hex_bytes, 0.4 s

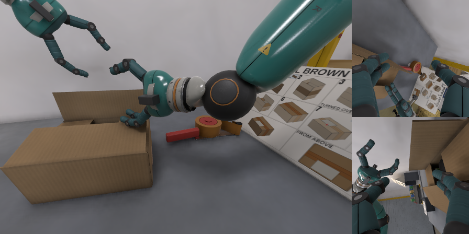R -129 78 287, -87 11 48, 9 99 -7, 91, tips 0 -52 146, 12 51 146, -12 62 144. L -240 2 394, 42 74 52, 54 -67 51, 85, tips 0 52 146, 12 -50 147, -12 -50 147. Base. Head 0 26. Camera 1073, 0 44 90, 100 0 0

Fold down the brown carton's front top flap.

83395284680080080049280080080080080080080078F8257D679994B5D98DD63351D800800800800800800800800800800800800800800
